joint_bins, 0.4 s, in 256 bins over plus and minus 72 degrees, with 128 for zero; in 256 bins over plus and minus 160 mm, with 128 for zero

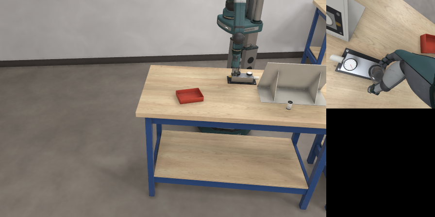R joints -63 52 87 41 22, 272 482 960, -45 -40 -80, 60 53 -60, 75, tips 15 2 124, 21 92 125, 4 91 125. Torso joints 775. Base. Camera 1418 2080 1960, -28 -77 -58, -94 35 -1

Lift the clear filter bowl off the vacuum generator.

130 122 141 121 209 199 128 128 128 128 128 128 128 128 128 128 128 128 128
